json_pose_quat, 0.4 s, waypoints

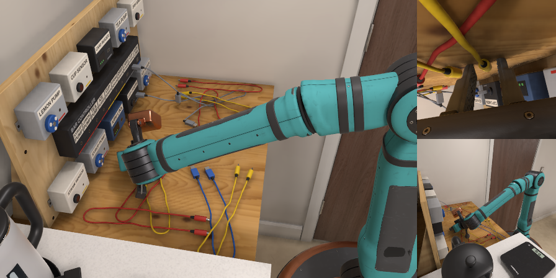R 609 -384 17, 11 -80 -60, 99 13 0, 27. Camera 555 428 738, -13 -75 -65, -98 18 -1
{"arm": {"position": [0.609, -0.384, 0.017], "rotation": [0.338, 0.589, 0.671, -0.296], "gripper": 0.027}}

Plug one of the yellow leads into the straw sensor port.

{"arm": {"position": [0.609, -0.384, 0.016], "rotation": [0.336, 0.591, 0.673, -0.293], "gripper": 0.000}}
